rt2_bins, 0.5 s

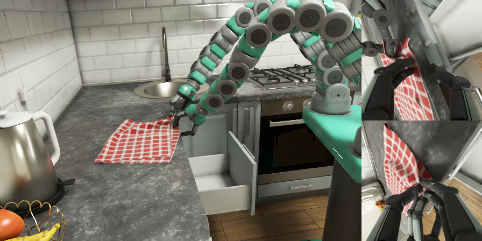R 765 -105 894, 53 42 -74, -58 -45 -68, 0, tips 0 -5 146, 12 6 146, -12 3 148. L 733 -47 847, 65 -31 -69, -63 29 -72, 31, tips 0 24 146, 12 -23 147, -12 -23 146. Camera 598 1085 1324, 11 -93 -36, -99 -9 -6

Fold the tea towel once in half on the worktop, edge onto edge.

0 127 127 121 127 129 126 255 128 128 128 128 128 128 128 128 128 128 128 128 128 128 128 197 128 128 128 128 128 128 128 128 128
